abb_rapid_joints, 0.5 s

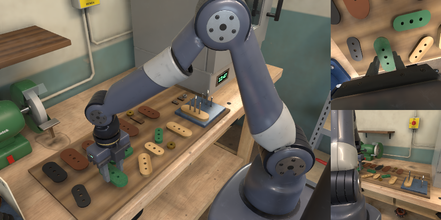R joints -34 36 90 0 54 34, 426 252 939, 0 0 -100, 0 -100 0, 39. Torso joints 516. Base. Camera -35 562 1536, 53 -62 -58, -76 -65 0
MoveAbsJ [-34.4,35.7,90.1,0.1,54.2,34.2], vmax, fine, tool0;
g_MoveTo 39.3;
Set_torso [515.5];
Set_base [0.0,0.0,0.0];

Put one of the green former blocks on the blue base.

MoveAbsJ [-19.6,26.4,99.2,-0.1,54.6,19.4], vmax, fine, tool0;
g_MoveTo 0.0;
